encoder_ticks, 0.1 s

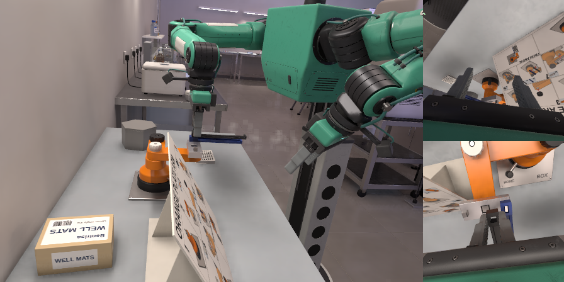R joints 86 -7 -96 84 -93 84 99, 483 186 250, 0 -1 -100, -15 -99 1, 19. L joints 52 116 -79 130 118 -44 -64, 316 458 266, 23 -44 -87, 88 48 -1, 70. Torso joints 767. Base. Camera 704 977 515, -30 -89 -34, -95 29 9
3030,1974,955,3001,987,3006,3180,19,2640,3369,1144,3527,3385,1550,1317,70,767,0,0,2048

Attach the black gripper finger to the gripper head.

3026,1962,954,2988,983,3001,3181,0,2640,3369,1144,3528,3385,1550,1318,70,767,0,0,2048
